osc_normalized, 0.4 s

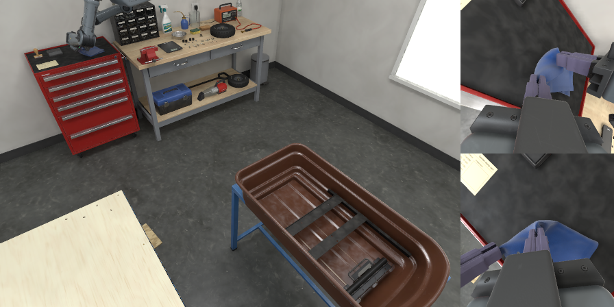R 588 148 1048, 39 28 -88, 58 -82 0, 4. L 522 214 1046, 62 -38 -68, -7 -90 44, 5. Base. Camera -1779 1496 2049, 40 -62 -68, -84 -55 0

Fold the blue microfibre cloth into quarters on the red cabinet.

[0.000, -0.013, 0.003, 0.000, -0.001, 0.005, 0.97, -0.005, -0.014, 0.003, 0.004, -0.006, -0.007, 0.86, 0.000, 0.000, 0.000]
